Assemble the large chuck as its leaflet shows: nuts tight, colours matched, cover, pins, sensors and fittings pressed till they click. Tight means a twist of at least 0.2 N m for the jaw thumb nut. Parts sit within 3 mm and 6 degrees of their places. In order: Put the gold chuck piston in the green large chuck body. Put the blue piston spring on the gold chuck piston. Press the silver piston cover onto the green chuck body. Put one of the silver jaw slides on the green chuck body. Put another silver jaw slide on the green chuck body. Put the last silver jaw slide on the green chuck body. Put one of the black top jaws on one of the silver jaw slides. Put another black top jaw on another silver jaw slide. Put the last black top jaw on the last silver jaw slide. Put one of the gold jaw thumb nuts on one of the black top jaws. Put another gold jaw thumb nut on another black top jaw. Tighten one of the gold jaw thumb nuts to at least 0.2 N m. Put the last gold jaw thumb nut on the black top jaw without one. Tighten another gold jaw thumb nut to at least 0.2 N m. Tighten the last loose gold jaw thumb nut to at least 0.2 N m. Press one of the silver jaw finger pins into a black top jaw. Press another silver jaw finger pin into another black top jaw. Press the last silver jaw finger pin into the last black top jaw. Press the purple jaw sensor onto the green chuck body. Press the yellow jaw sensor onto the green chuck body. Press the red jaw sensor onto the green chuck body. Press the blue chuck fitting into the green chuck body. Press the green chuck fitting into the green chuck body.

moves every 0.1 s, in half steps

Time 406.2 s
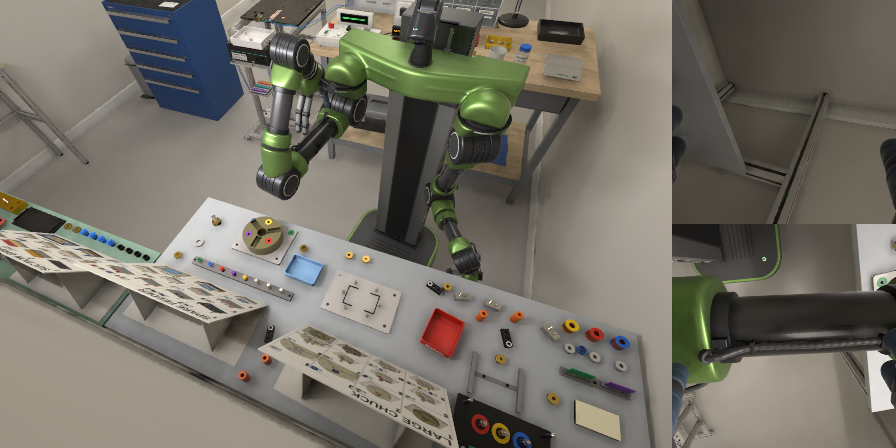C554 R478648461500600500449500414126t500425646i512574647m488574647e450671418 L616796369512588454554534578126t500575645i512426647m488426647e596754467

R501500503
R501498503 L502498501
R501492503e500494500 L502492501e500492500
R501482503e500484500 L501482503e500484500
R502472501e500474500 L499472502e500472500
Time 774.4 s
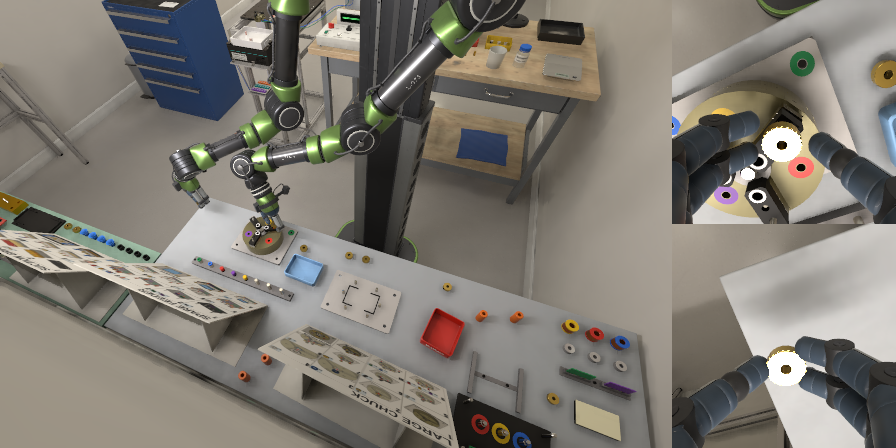C554 R364721441500600500581500442016t500482645i512516646m488516646e455647469 L439714408500600500566501425033t500525645i512475647m488476646e511631421

L504496502501398498500
L504498502501398498500
L504498500500400500500
L504498500500400500500
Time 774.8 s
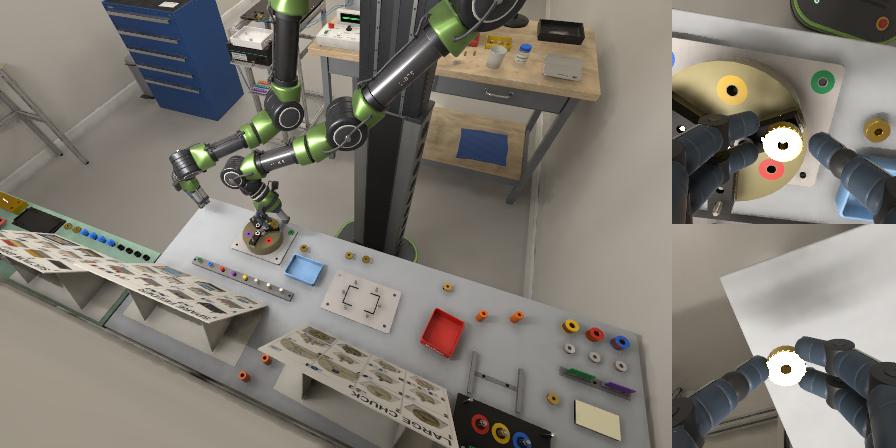C554 R364721441500600500581500442016t500482645i512516646m488516646e455647469 L439714408499600500596501474033t500525645i512475647m488476646e502624417

L506498501500400500500
L504496502501398498500
L504496502501398498500
L502496501501398498500
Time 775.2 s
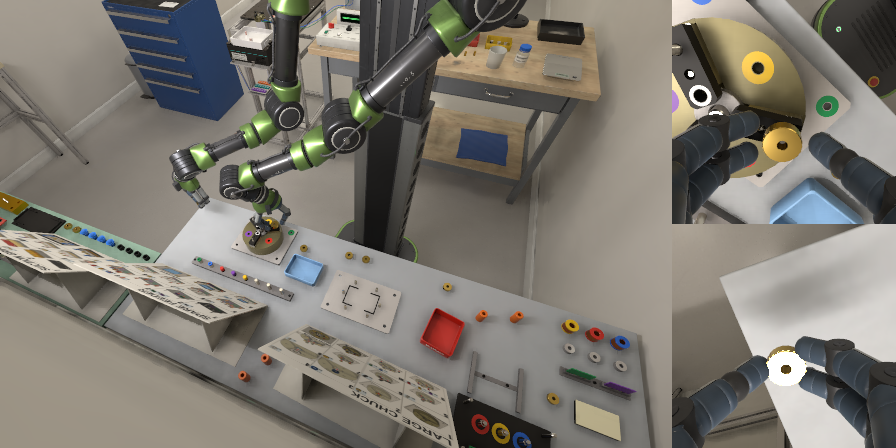C554 R364721441500600500581500442016t500482645i512516646m488516646e455647469 L439714408500600500595500531033t500525645i512475647m488476646e500622413

L504498502500400500500
L504498500502400501500
L504498500502400501500
L504498502502398501500
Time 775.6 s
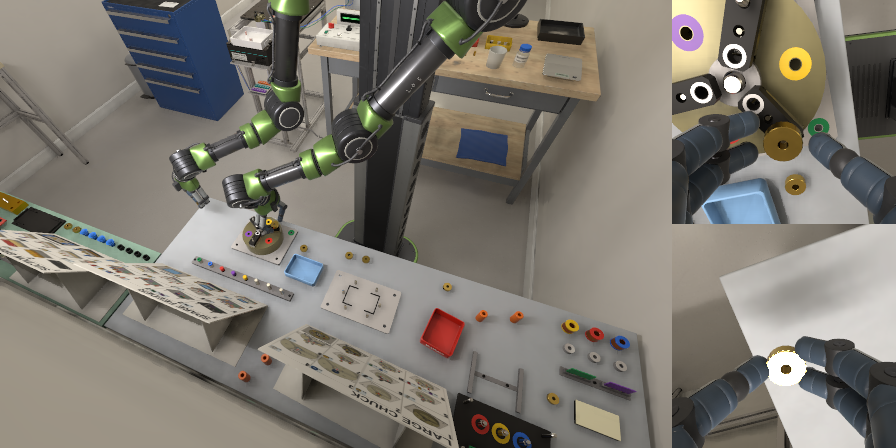C554 R364721441500600500581500442016t500482645i512516646m488516646e455647469 L439714408500600500562500578033t500525645i512475647m488476646e507627410

L504498502500398500500
L503498504500398500500
L504498502502400501500
L504500502502400501500
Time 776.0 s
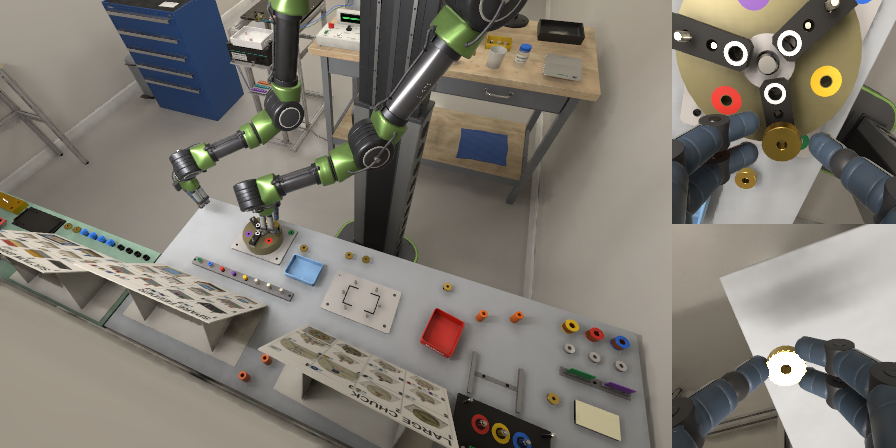C554 R364721441500600500581500442016t500482645i512516646m488516646e455647469 L439714408500600500509500600033t500525645i512475647m488476646e517635409

L502500501502400501500
L502498501500400500500
L502498501500398500500
L502498501500398500500
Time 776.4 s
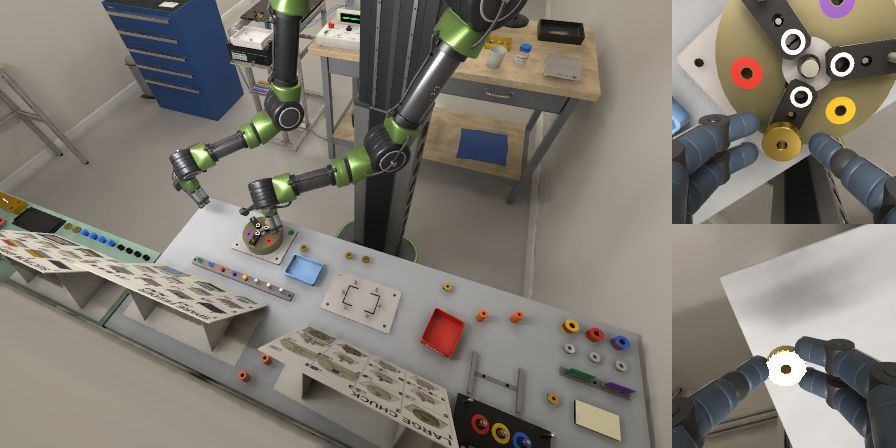C554 R364721441500600500581500442016t500482645i512516646m488516646e455647469 L438714408501600500453501588033t500525645i512475647m488476646e528640411

L502498501501404503500
L502498501501432503500
hold
hold
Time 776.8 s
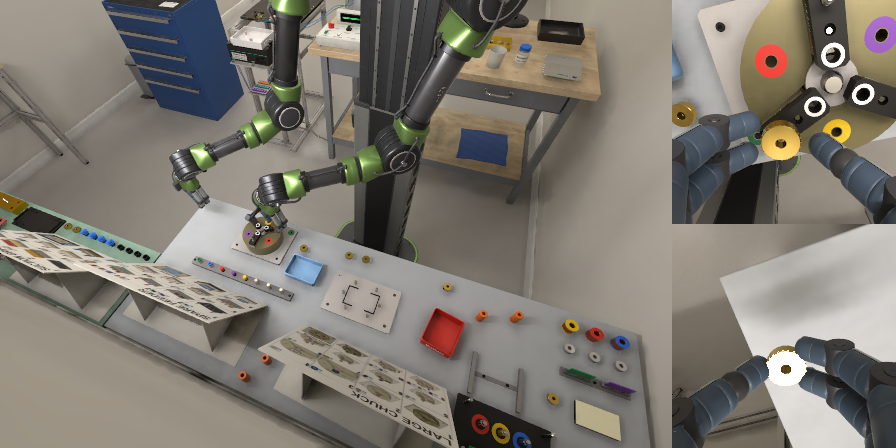C554 R364721441500600500581500442016t500482645i512516646m488516646e455647469 L438714408500600501424500565033t500525645i512475647m488476646e535643414

hold
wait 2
Lt500499500i500502500m500501500
L506500501t500494499i500505499m500505499
Lt500498500i500502500m500501500
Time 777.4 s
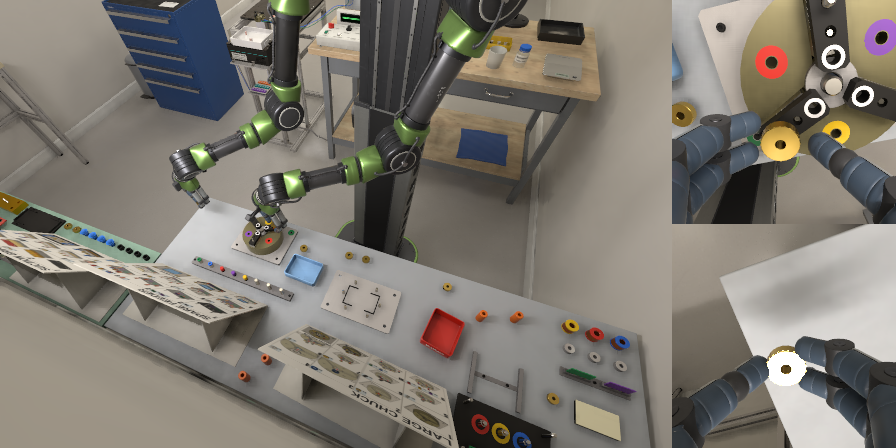C554 R364721441500600500581500442016t500482645i512516646m488516646e455647469 L438714408500600501424500565030t500524645i512477647m488477646e535644414

Lt500493498i500506499m500506499
Lt500499500i500501500m500501500
Lt500501501i500499501m500500501
Li500498501
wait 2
Lt500496500i500505500m500505500
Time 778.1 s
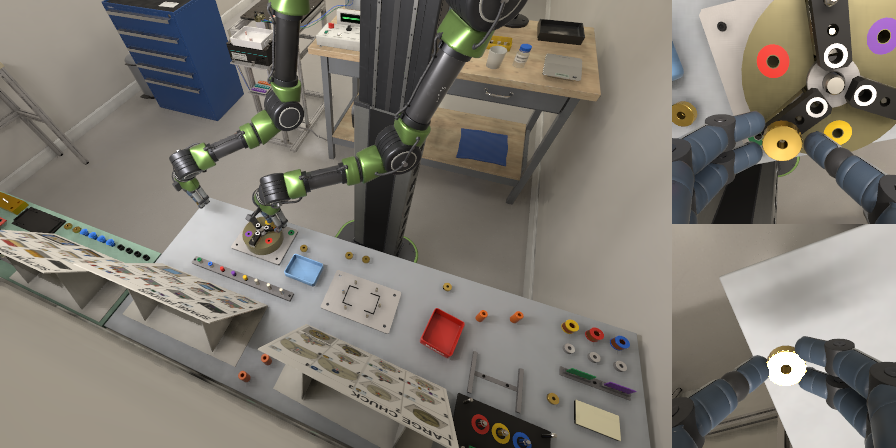C554 R364721441500600500581500442016t500482645i512516646m488516646e455647469 L439714408500600501424500565026t500522646i512479647m488478647e536644414

Lt500495500i500506500m500506500
Lt500494500i500506500m500506500
Lt500499500i500506500m500506500
Lt500496499i500504499m500503499
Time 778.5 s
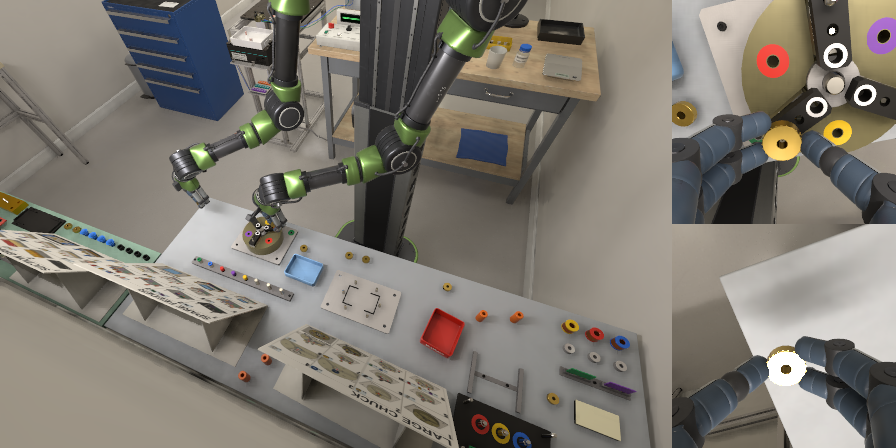C554 R364721441500600500581500442016t500482645i512516646m488516646e455647469 L439714408500600501424500565019t500519646i512483648m488483647e536644414

Lt500491496i500508497m500507497
Lt500485493i500511495m500510495
Lt500483493i500512495m500511495
Lt500485494
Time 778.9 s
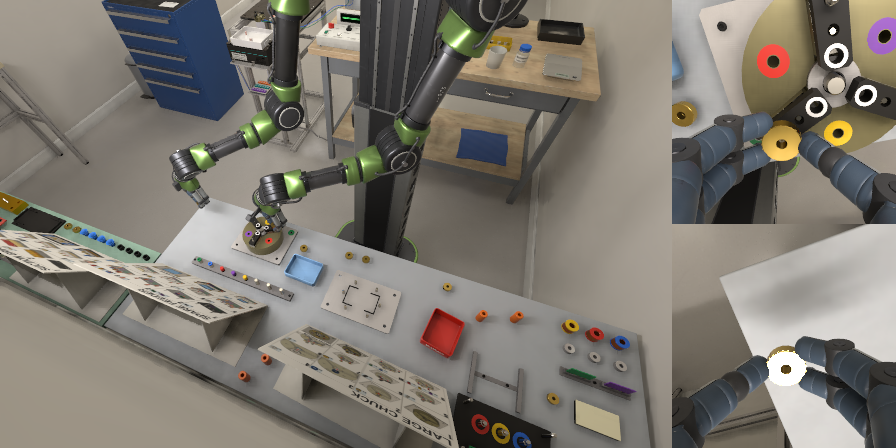C554 R364721441500600500581500442016t500482645i512516646m488516646e455647469 L439714408500600501424500565016t500517645i512484647m488485646e536644414

Li500513495
hold
L502498501500508500500
L502498501500524500500
L502498501500538500500
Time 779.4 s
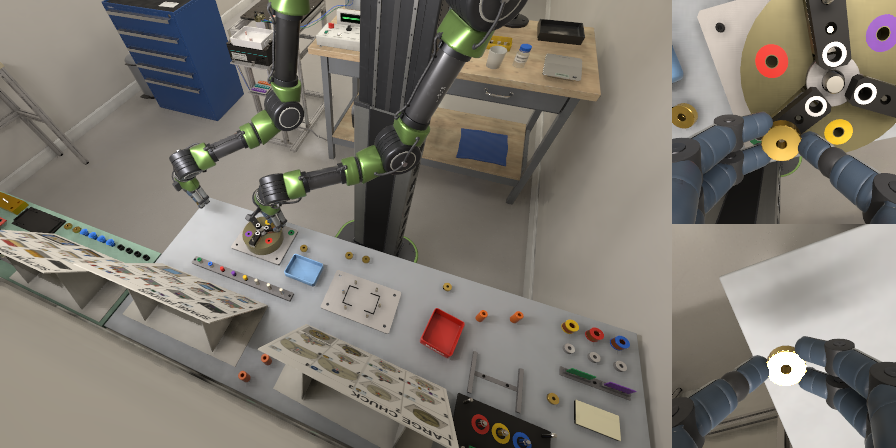C554 R364721441500600500581500442016t500482645i512516646m488516646e455647469 L439714408501600501427500568016t500517645i512484647m488485646e535643414

L502496501499546502500
L504496502499550502500
Ri500491497 L504496502500550500500
L504498502500550500500
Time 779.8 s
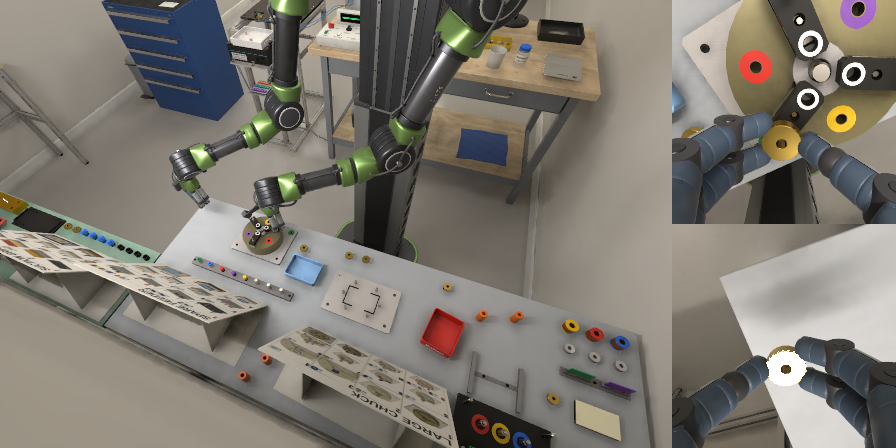C554 R364721441500600500581500442016t500482645i512516646m488516646e455647469 L439714408500600500448500585016t500517645i512484647m488485646e531642412

L502498501500550500500
L504498502502550501500
L502496501502550501500
L502496501500550500500
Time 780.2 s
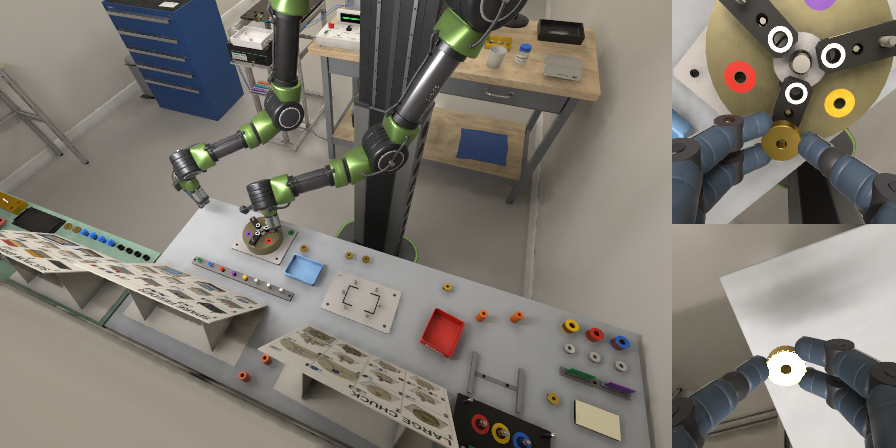C554 R364721441500600500581500442016t500482645i512516646m488516646e455647469 L439714408500600500474500597016t500517645i512484647m488485646e526639411

L502496501500550500500
L504498502500550500500
L504498502501550498500
L504496500500552500500
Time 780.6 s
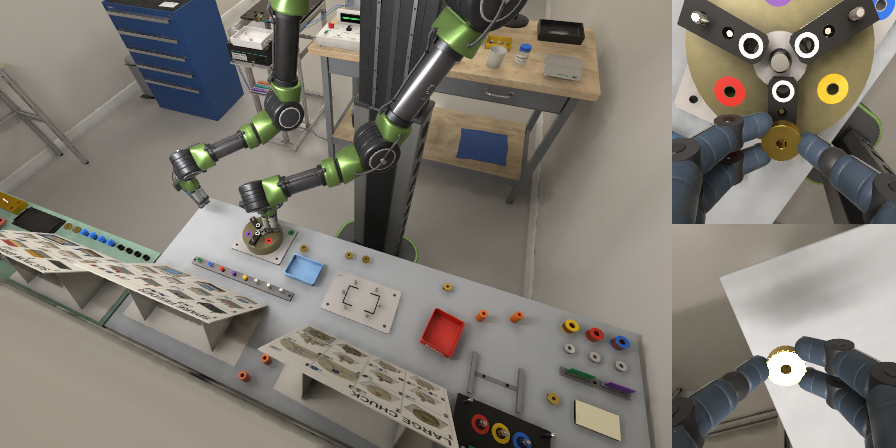C554 R364721441500600500581500442016t500482645i512516646m488516646e455647469 L439714408500600500503500600016t500517645i512484647m488485646e520636410

L504496500500552500500
L504496502500550500500
L504498502500550500500
L504498502500550500500
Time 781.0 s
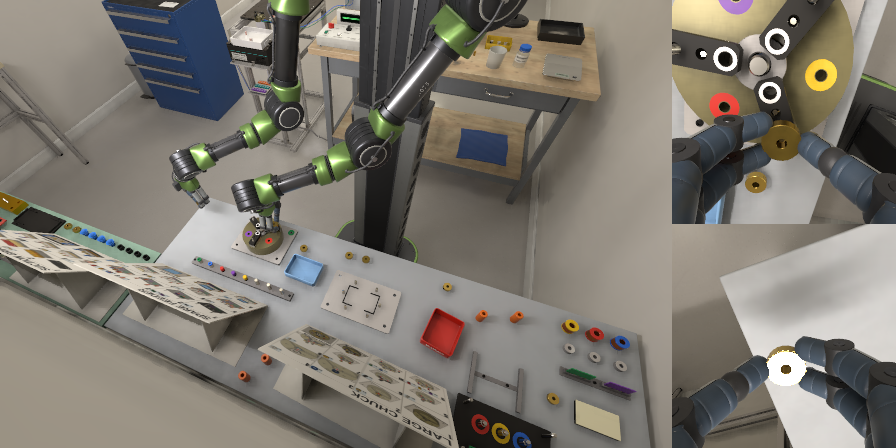C554 R364721441500600500581500442016t500482645i512516646m488516646e455647469 L439714408500600500532500595015t500517645i512484647m488485646e514633409

L505498503500550500500
L504496502500550500500
L504496502501550498500
L504496502501550498500
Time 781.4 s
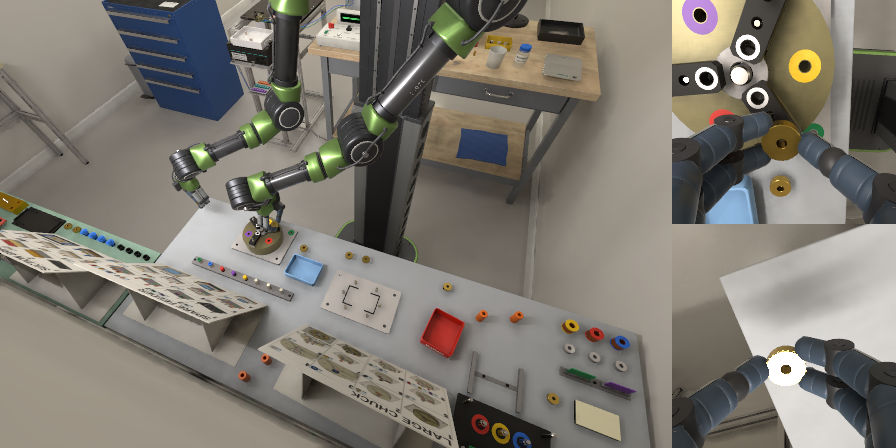C554 R364721441500600500581500442016t500482645i512516646m488516646e455647469 L439714408499600500558500582015t500517645i512484647m488485646e509629409

L504498500500550500500
L504498500500550500500
L504498500500550500500t500486495i500514494m500510497
L504498500498550499500
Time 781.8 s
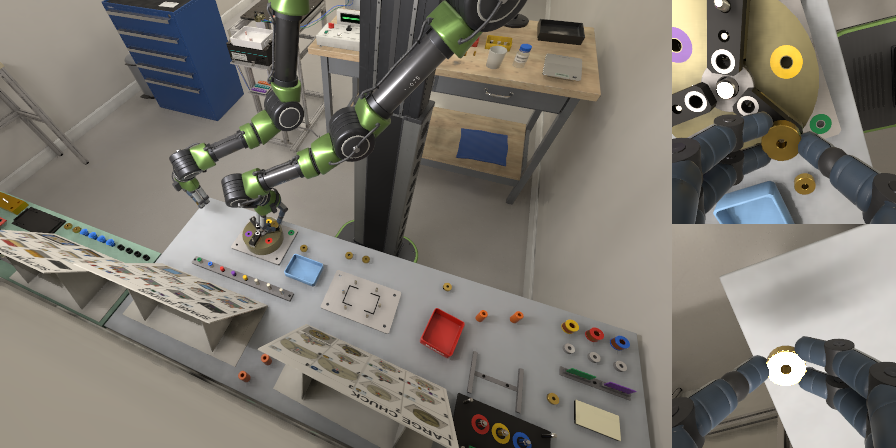C554 R364721441500600500581500442016t500482645i512516646m488516646e455647469 L439714408500600501579500562015t500517645i512484647m488485646e504626410

L504496502498550499500
L504496502500550500500
L504496500500550500500
L504496500500552500500
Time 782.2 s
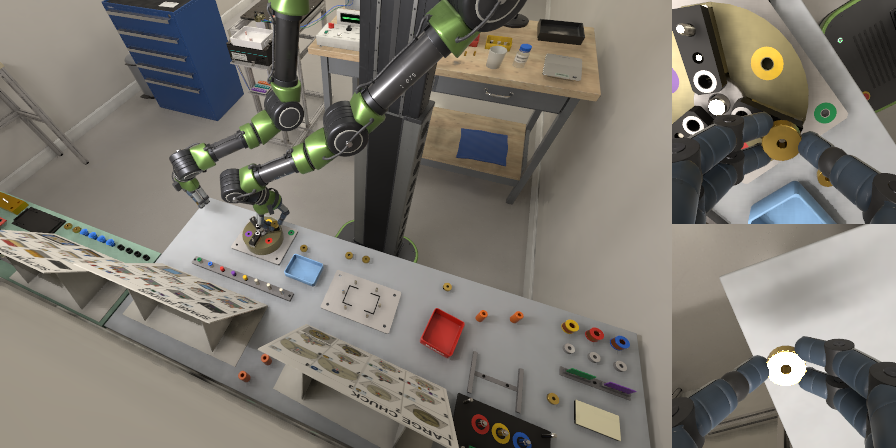C554 R364721441500600500581500442016t500482645i512516646m488516646e455647469 L439714408500600501593500537015t500517645i512484647m488485646e501623412

L506498501500552500500
L505498503500550500500
L504496500500550500500
L504496500500550500500
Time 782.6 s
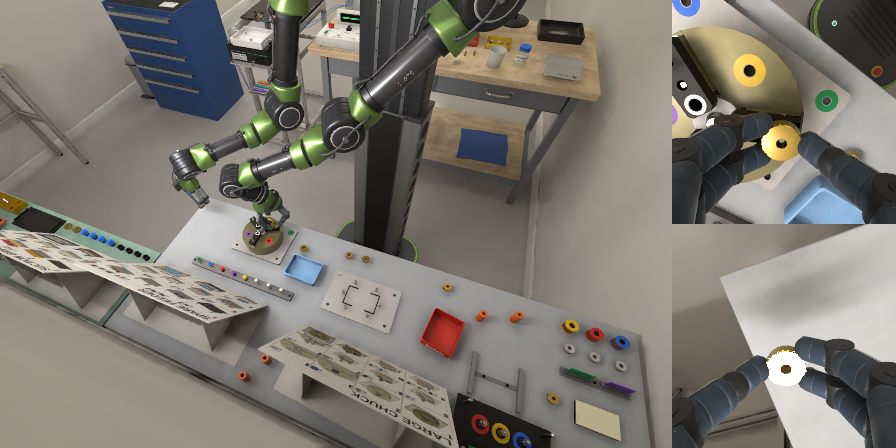C554 R364721441500600500581500442016t500482645i512516646m488516646e455647469 L439714408500600501600500508015t500517645i512484647m488485646e500622414

L504496500500550500500
L504496502499550502500
L504496500497550501500
L504498502497550501500
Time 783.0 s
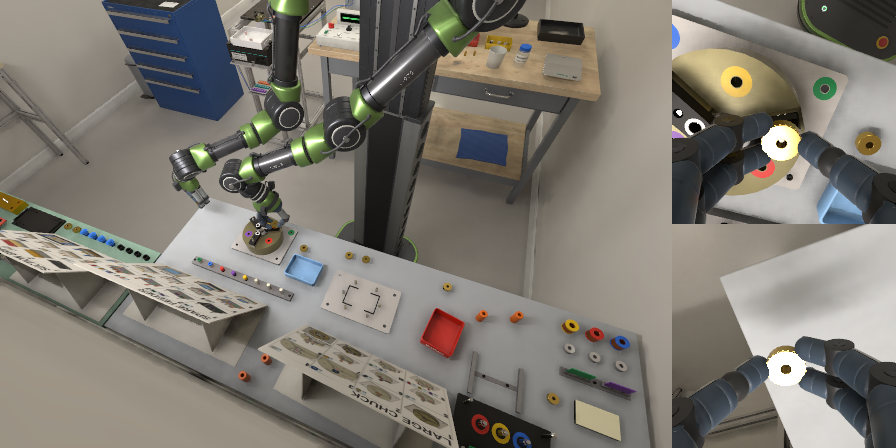C554 R364721441500600500581500442016t500482645i512516646m488516646e455647469 L439714408500600501598501480015t500517645i512484647m488485646e501623416

L504496502500550500500
L504496500500550500500
L504496500500550500500
L504498500500550500500
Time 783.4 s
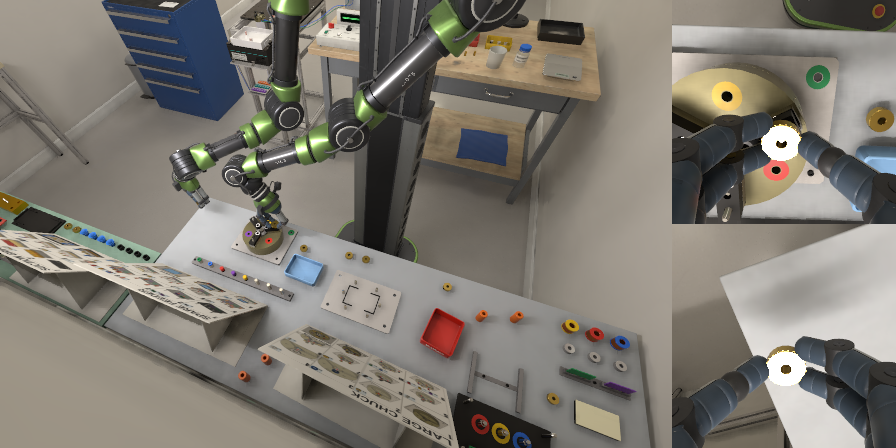C554 R364721441500600500581500442016t500482645i512516646m488516646e455647469 L439714408500600501588500452015t500517645i512484647m488485646e504626418

L504498500500550500500
L504498500499550502500
L504498500499552502500
L504498502499552502500
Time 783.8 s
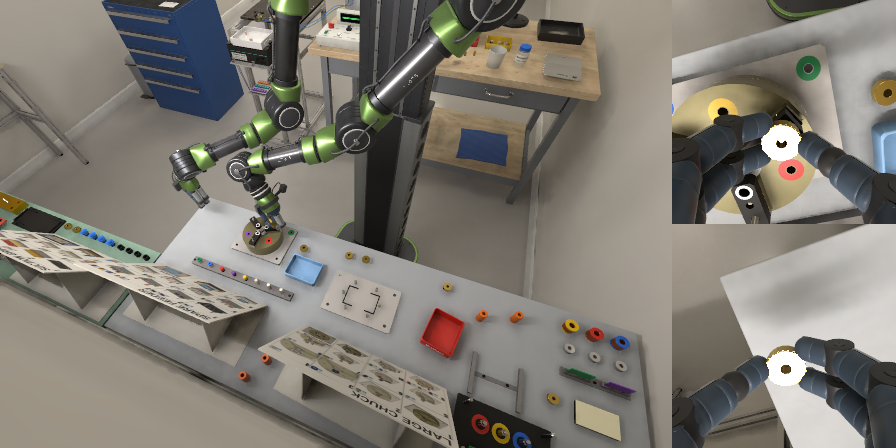C554 R364721441500600500581500442016t500482645i512516646m488516646e455647469 L439714408500600501571501429015t500517645i512484647m488485646e509630420

L502496501500550500500
L503496499500550500500
L503498499499550502500
L504498500499550502500
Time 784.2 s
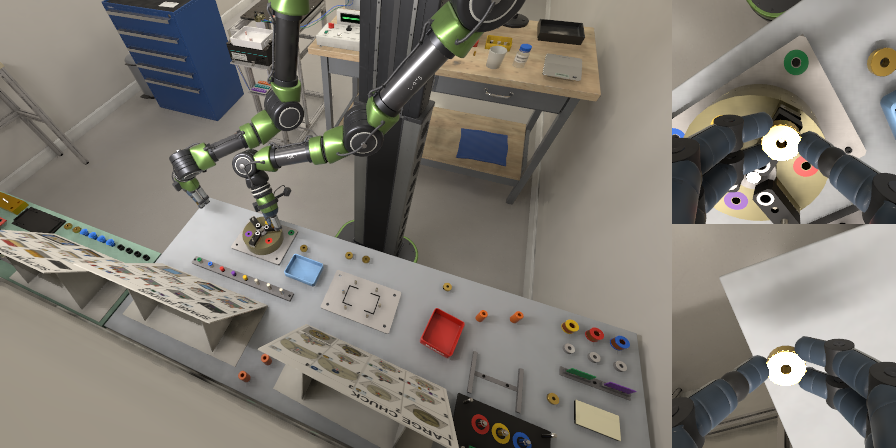C554 R364721441500600500581500442016t500482645i512516646m488516646e455647469 L439714408500600501547501412015t500517645i512484647m488485646e514633421

L504498502499550502500
L504498502498550499500
L502498501498550499500
L502498501500550500500
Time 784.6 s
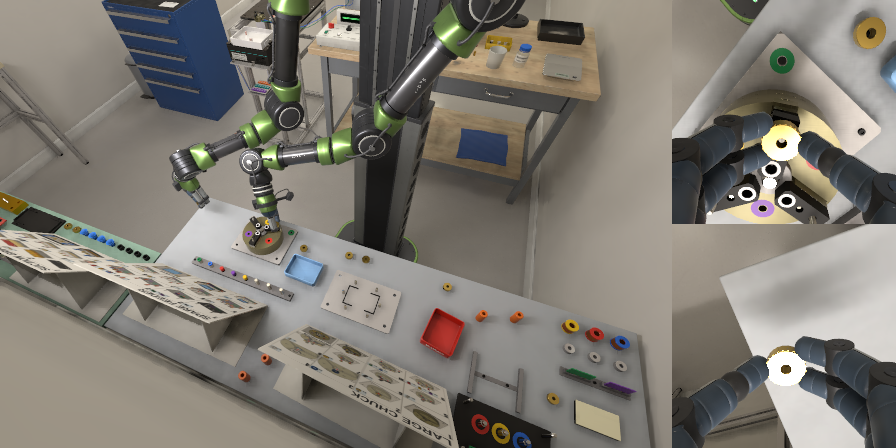C554 R364721441500600500581500442016t500482645i512516646m488516646e455647469 L439714408501600501520501402015t500517645i512484647m488485646e519636422

L503498499499550502500
L504498500499550502500
L502496501499550502500
L502496501500550500500
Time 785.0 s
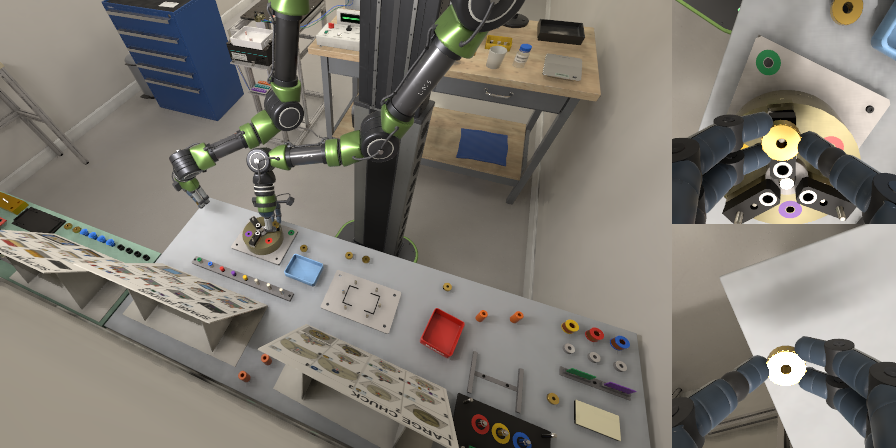C554 R364721441500600500581500442016t500482645i512516646m488516646e455647469 L439714408500600500491500400015t500517645i512484647m488485646e525639422

L503496499500550500500
L503498499501550503500
L502498501501552503500
L502498501501552503500
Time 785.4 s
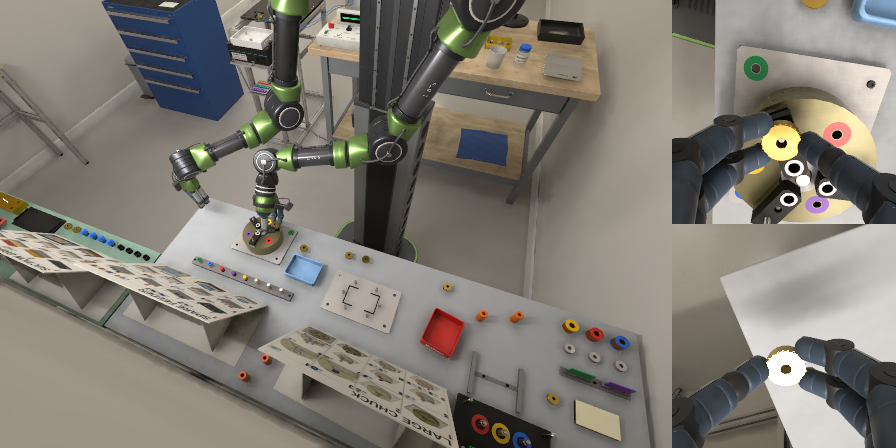C554 R364721441500600500581500442016t500482645i512516646m488516646e455647469 L439714408500600501463501407015t500517645i512484647m488485646e530642421

L502498501500550500500
L502496501500550500500
L502496501499550502500
L502496501499550502500
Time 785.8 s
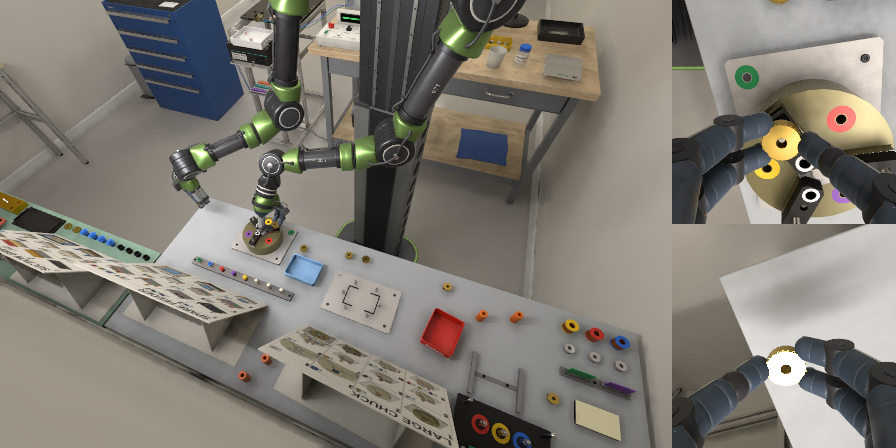C554 R364721441500600500581500442016t500482645i512516646m488516646e455647469 L439714408501600501438501422015t500517645i512484647m488485646e535643420

L502498501499550502500
L504498502500550500500
L504498502502550501500
L502498501502550501500
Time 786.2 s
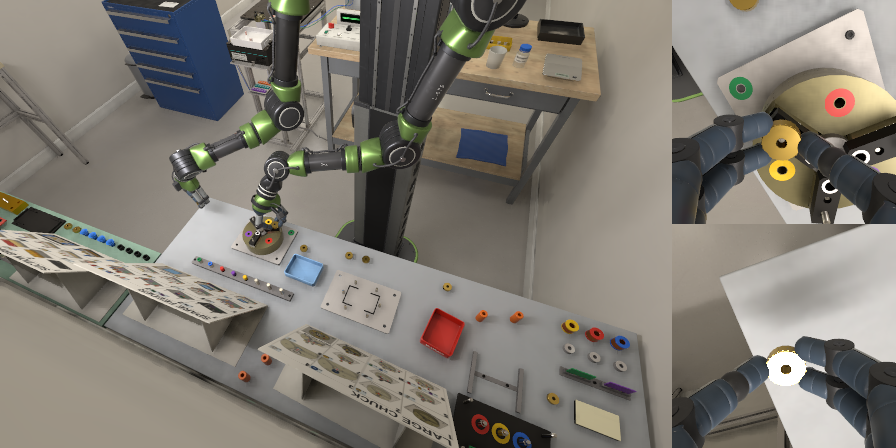C554 R364721441500600500581500442016t500482645i512516646m488516646e455647469 L439714408501600500418501443015t500517645i512484647m488485646e538645420

L503498499501550503500
L503496499499542502500
L503496499499526502500
hold
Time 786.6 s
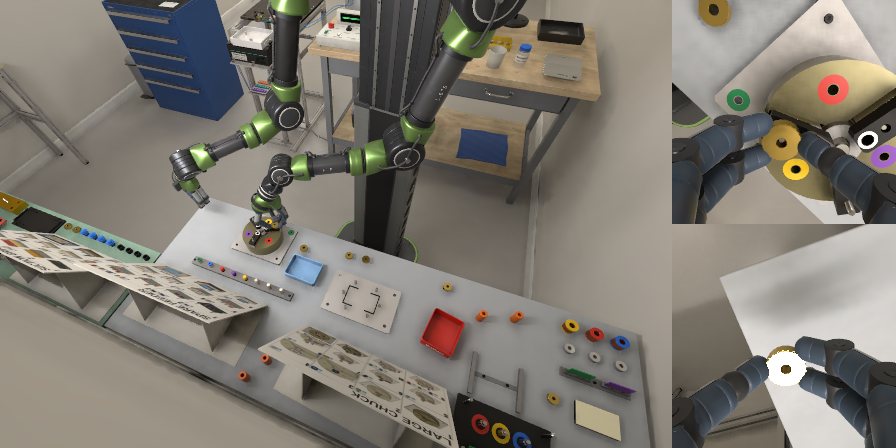C554 R364721441500600500581500442016t500482645i512516646m488516646e455647469 L439714408500600500407501464015t500517645i512484647m488485646e540645419

hold
hold
hold
Lt500493498i500507497m500505498
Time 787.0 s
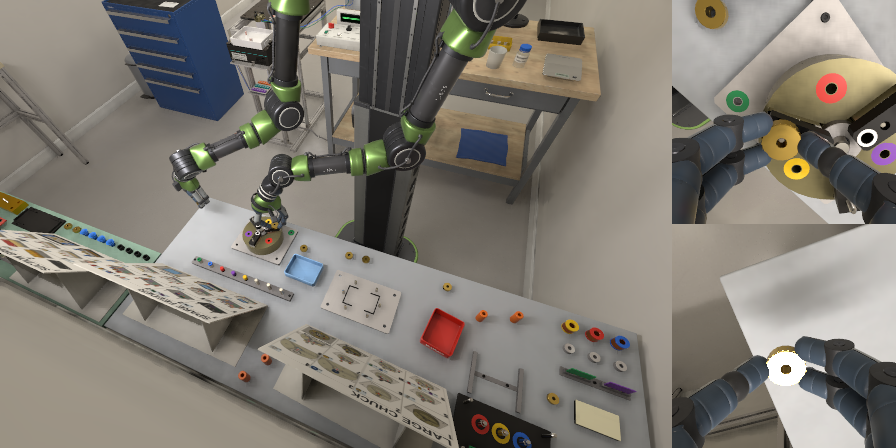C554 R364721441500600500581500442016t500482645i512516646m488516646e455647469 L438714408500600500406500466015t500517645i512484647m488485646e540645419

Lt500501500i500501500m500501500
Lt500501500i500499500m500498500
L504498502t500502500i500497500m500497500
Lt500503500i500496500m500496500
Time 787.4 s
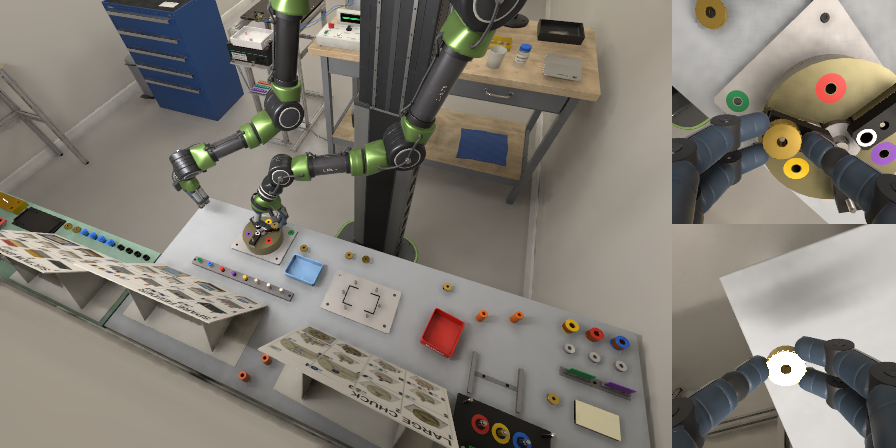C554 R364721441500600500581500442016t500482645i512516646m488516646e455647469 L438714408500600500406500466021t500520645i512481647m488483647e540645419

Lt500506500i500493500m500492500
hold
hold
hold
hold
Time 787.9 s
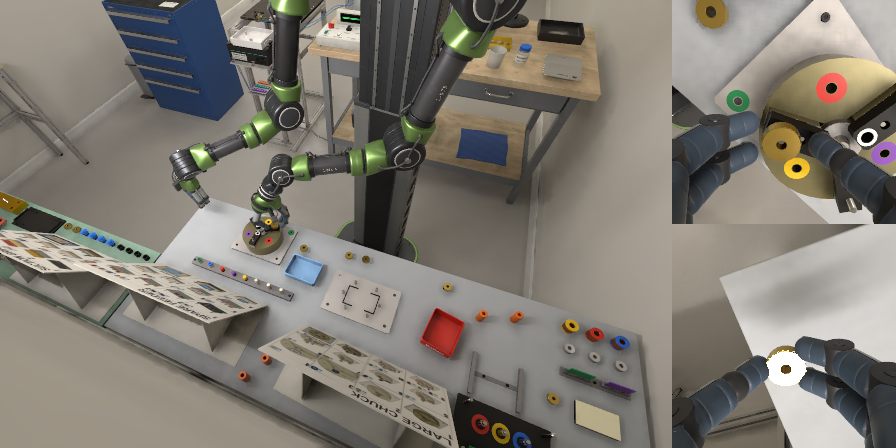C554 R364721441500600500581500442016t500482645i512516646m488516646e455647469 L439714408500600500406500466033t500525646i512475647m488475647e541645419

L504498502500484500500
L504498502500452500500
L502498501500424500500
L503498499500406500500
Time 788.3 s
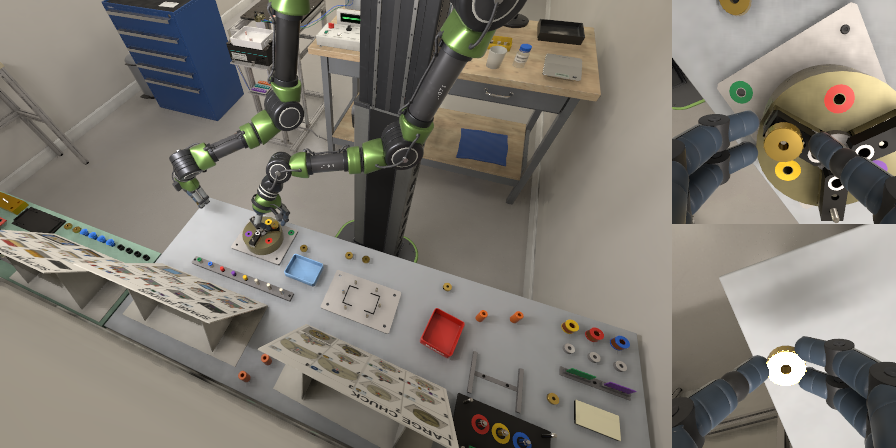C554 R364721441500600500581500442016t500482645i512516646m488516646e455647469 L439714408500600501419501441033t500526646i512475647m488475647e539645419

L501498498500400500500
L503498499498398499500
L503498499498398499500
L503498499498398499500
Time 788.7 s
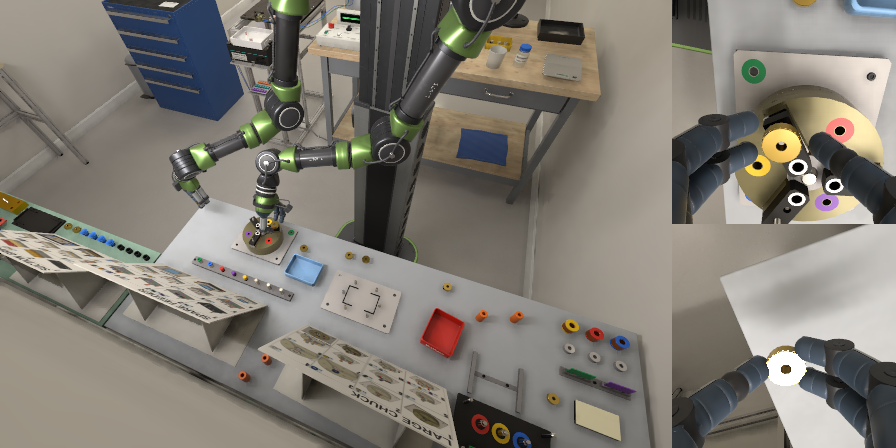C554 R364721441500600500581500442016t500482645i512516646m488516646e455647469 L439714408500600501465501406033t500526646i512475647m488475647e531642421

L503498499498400499500
L502496501498400499500
L504496502498400499500
L504498502498398499500
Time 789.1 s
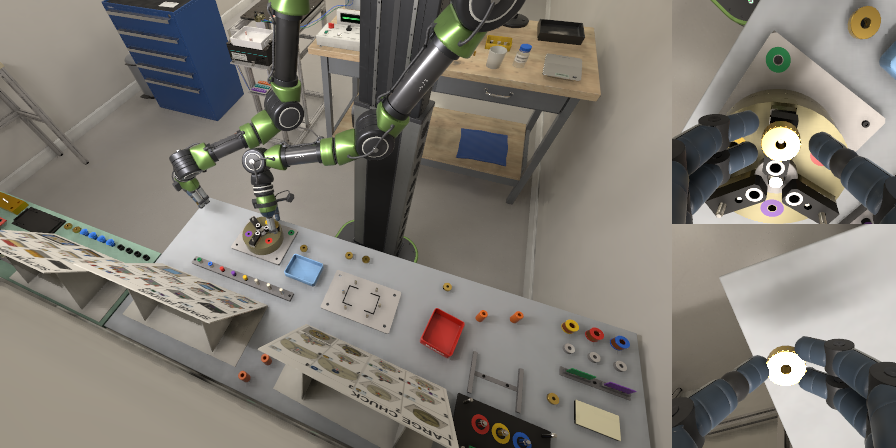C554 R364721441500600500581500442016t500482645i512516646m488516646e455647469 L439714408500600501522501402033t500526646i512475647m488475647e520637422

L504498500500398500500
L504498500501400498500
L504496502501400498500
L504496502501400498500
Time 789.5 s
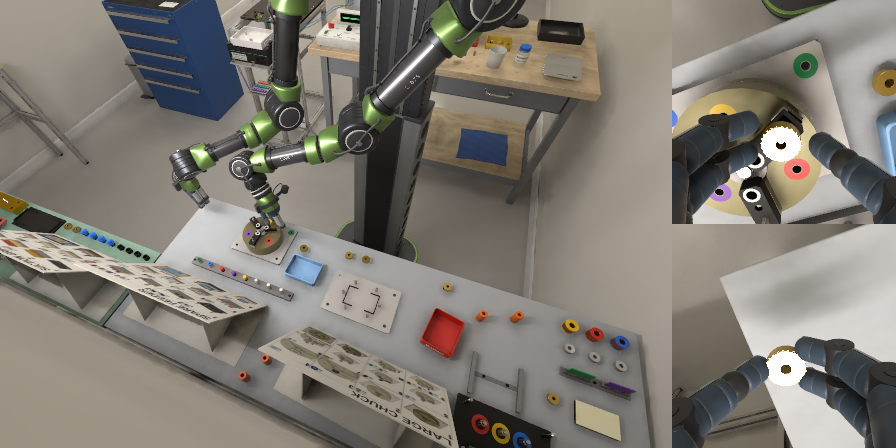C554 R364721441500600500581500442016t500482645i512516646m488516646e455647469 L439714408499600501572501430033t500526646i512475647m488475647e510630420

L504496502501398498500
L504498500501400498500
L504498500500400500500
L505498503500400500500
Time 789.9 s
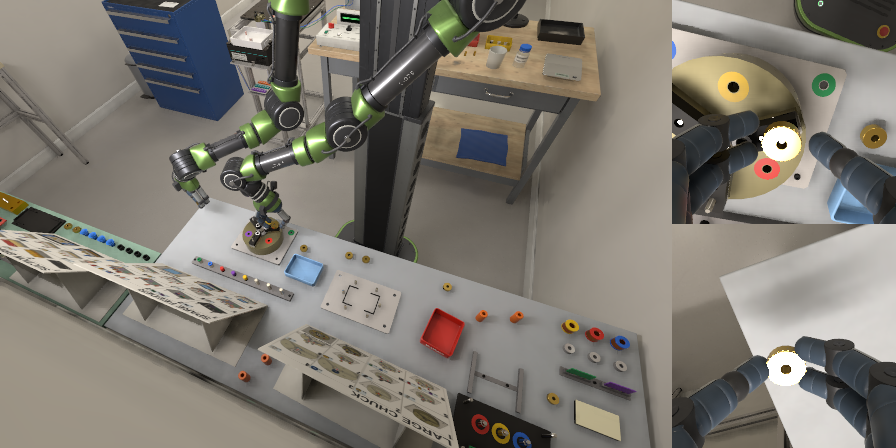C554 R364721441500600500581500442016t500482645i512516646m488516646e455647469 L439715408499600500598501481033t500526646i512475647m488475647e502624417

L505496503501398498500
L504496502501398498500
L504496500501398498500
L504498502501400498500
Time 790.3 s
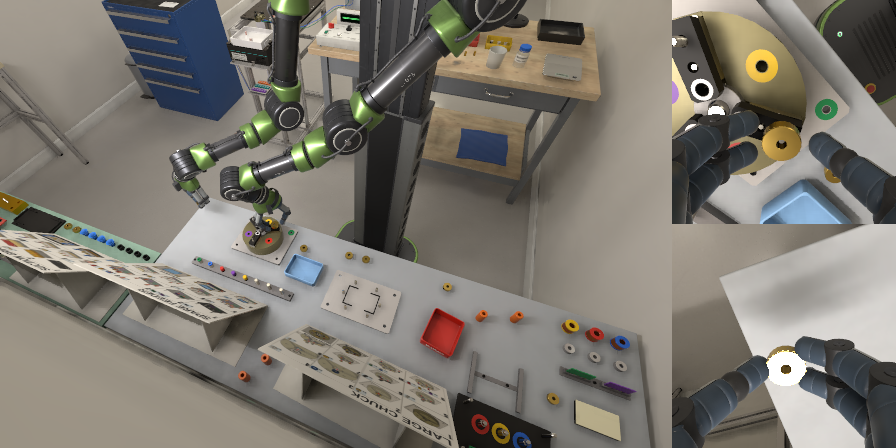C554 R364721441500600500581500442016t500482645i512516646m488516646e455647469 L439714408500600500592500538033t500526646i512475647m488475647e501623412

L504498500500400500500
L502498501500400500500
L504498502500398500500
L502498501502398501500
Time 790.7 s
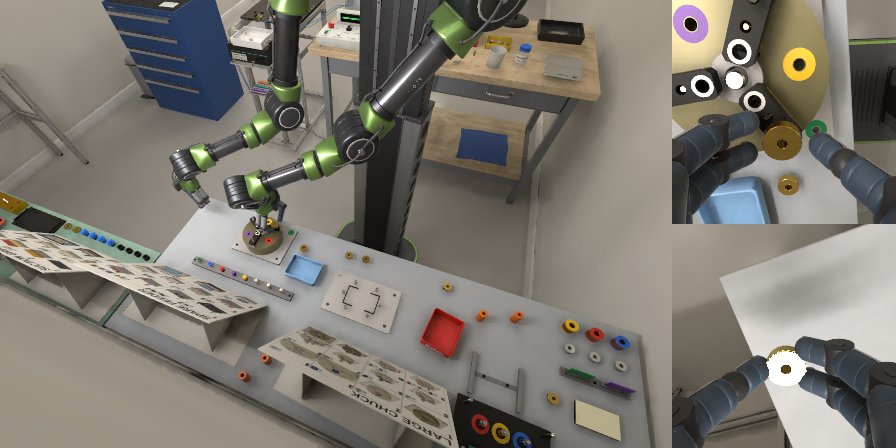C554 R364721441500600500581500442016t500482645i512516646m488516646e455647469 L439714408500600499556500583033t500526646i512475647m488475647e508628409

L504498502502398501500
L502498501502400501500
L504498502500400500500
L502498501500400500500
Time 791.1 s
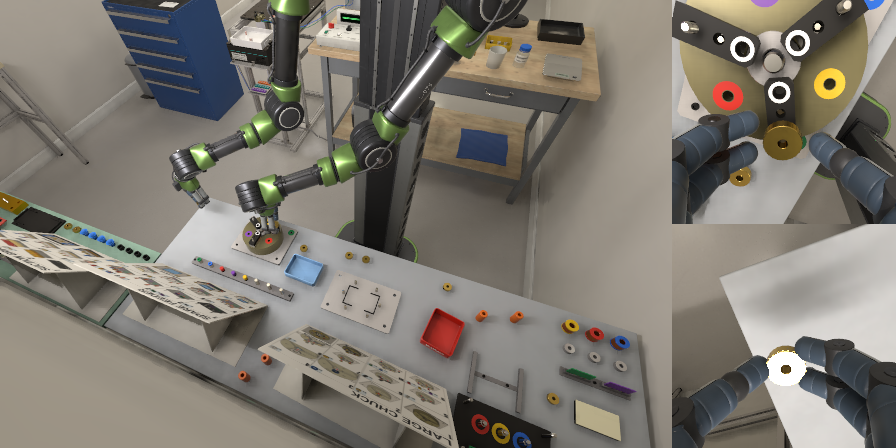C554 R364721441500600500581500442016t500482645i512516646m488516646e455647469 L439714408501600500502500600033t500526646i512475647m488475647e518635409

L504498502500398500500
L502498501502398501500
L502500501501398503500
L502500501499400502500
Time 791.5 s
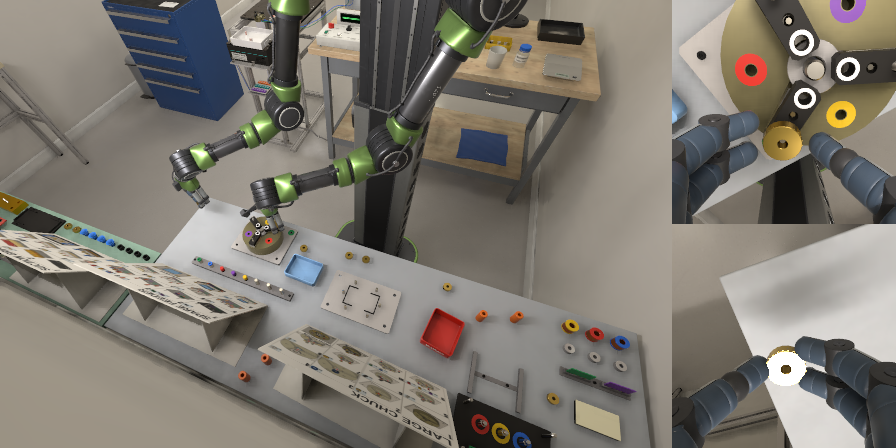C554 R364721441500600500581500442016t500482645i512516646m488516646e455647469 L439714408501600500446500584033t500526646i512475647m488475647e529641412

L502500501499418502500
L502498501499448502500
hold
hold
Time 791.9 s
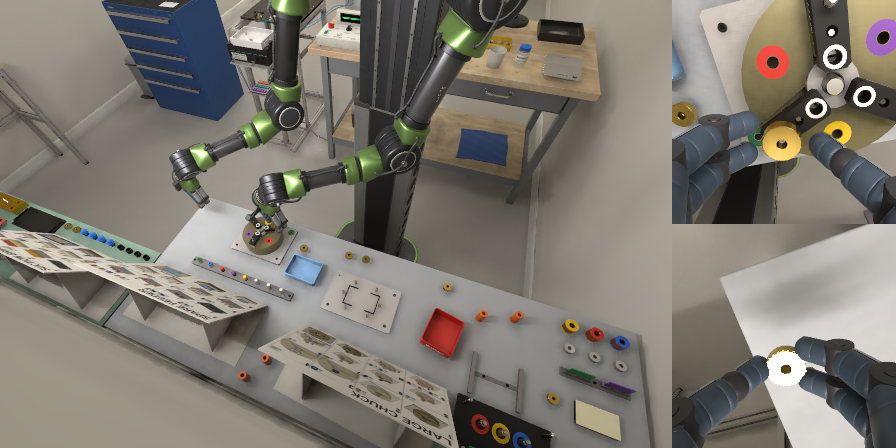C554 R364721441500600500581500442016t500482645i512516646m488516646e455647469 L438714408500600500424500564033t500526646i512475647m488475647e535643414

hold
hold
Lt500497500i500503500m500503500
Lt500496499i500504499m500503499
L504500500t500498500m500503500
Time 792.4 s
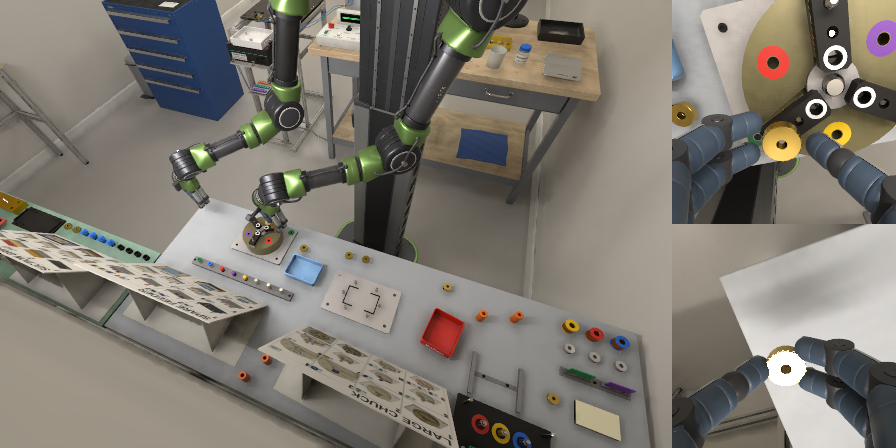C554 R364721441500600500581500442016t500482645i512516646m488516646e455647469 L438714408500600500423500564028t500523645i512478647m488477646e535644414

Lt500496499i500504499m500503499
Lt500500501i500501500m500501500
hold
hold
L504498502
Li500499500
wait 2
Lt500494499i500505500m500504500
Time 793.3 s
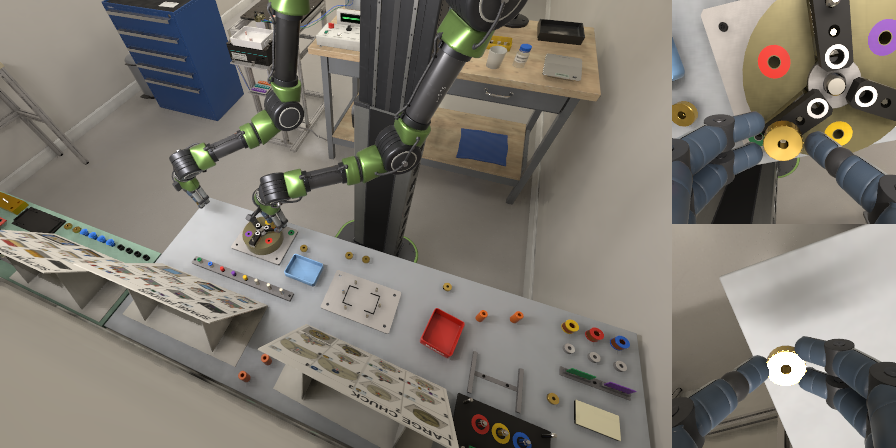C554 R364721441500600500581500442016t500482645i512516646m488516646e455647469 L439714408500600500423500564027t500523646i512479646m488479646e536644414

Li500505500
Lt500494499
Lt500501500i500505500m500504500
Lt500501500i500500499m500504500
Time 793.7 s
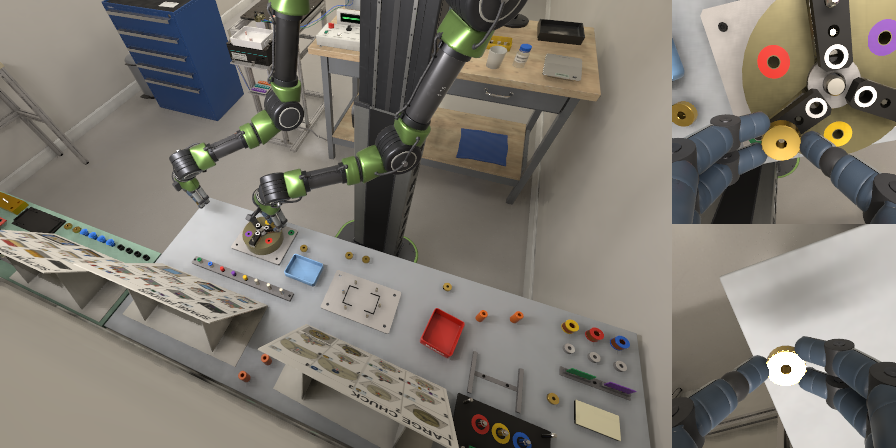C554 R364721441500600500581500442016t500482645i512516646m488516646e455647469 L439714408500600500423500564019t500519646i512482647m488482646e536644414

Lt500497499i500502499m500501500
Lt500489496i500505498m500503498
Lt500484494i500509497m500507497
Lt500489496i500507498m500506498
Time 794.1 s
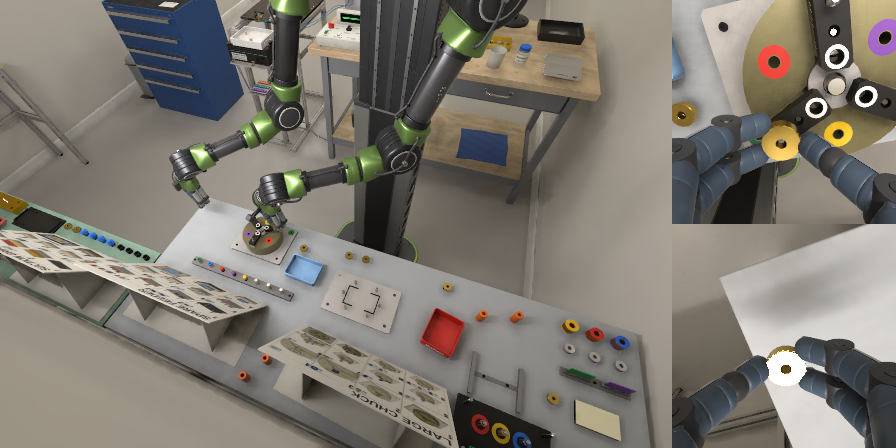C554 R364721441500600500581500442016t500482645i512516646m488516646e455647469 L439714408500600500423500564017t500517645i512483646m488483646e536644414

Li500508498m500507498
hold
Li500509497
Lt500490497
Lm500508497
L502498501500502500500t500489496i500510497
